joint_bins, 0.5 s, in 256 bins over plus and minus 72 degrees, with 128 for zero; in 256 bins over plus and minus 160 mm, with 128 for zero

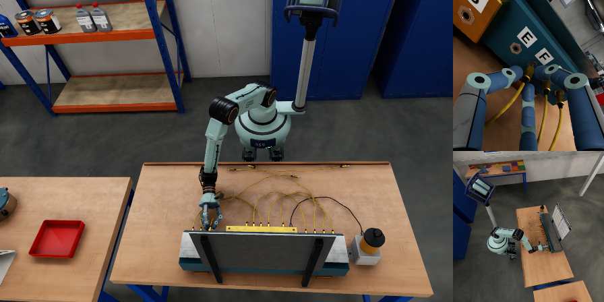R joints 32 51 103 -40 -67 90, 632 -246 59, 98 8 -17, 12 -96 26, 19, tips 0 -17 147, 15 8 147, -15 9 147. Torso joints 280. Base. Camera 1204 -18 1310, -62 -11 -78, -6 99 -10

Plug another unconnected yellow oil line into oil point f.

128 128 130 130 125 126 33 128 129 128 128 128 128 129 128 128 128 128 128 128
